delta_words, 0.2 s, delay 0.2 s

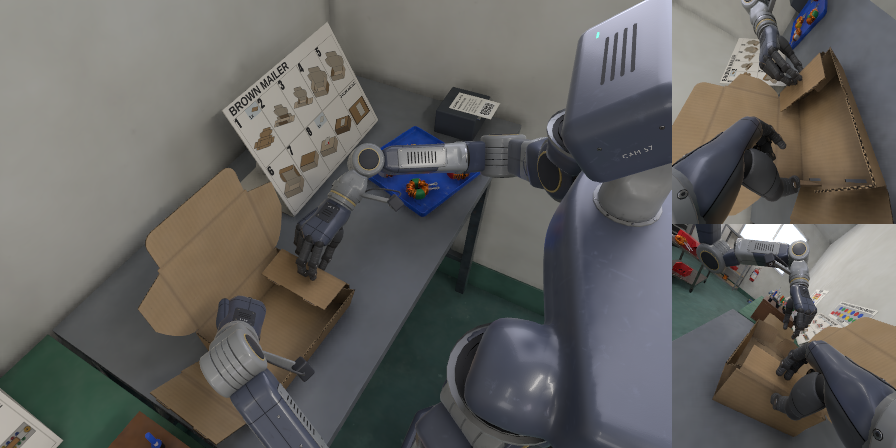R -88 837 613, -27 90 -34, -55 -43 -71, 27, tips 15 26 125, 24 67 126, 6 68 126, -10 40 66, -21 39 60. L -213 809 450, -36 92 15, -16 10 -98, 29, tips 15 -16 124, 15 -77 125, 6 -43 74, -10 -41 64, -22 -40 58. Base. Camera 922, -4 75 66, 100 6 0

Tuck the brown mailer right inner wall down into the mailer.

R right 1 down 12 away 4 tipaway 1 tipright 1 close 15t500502499i500500499m499481493r500500500l500500500 L right 36 near 4 tipaway 1 ccw 14 tipright 8t501499500i500500500m500500500r500501502l500500502 B500500500
